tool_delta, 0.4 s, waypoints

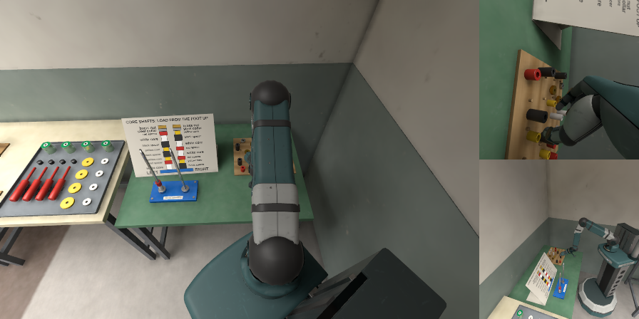R 91 843 651, 49 77 42, -65 0 76, 23, tips 15 21 124, 15 73 125, 6 43 74. Base. Head -36 52. Camera 1645, 0 78 62, 100 0 0

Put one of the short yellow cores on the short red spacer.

R460486545507499508500t500500500i500500500m500500500 B500500500
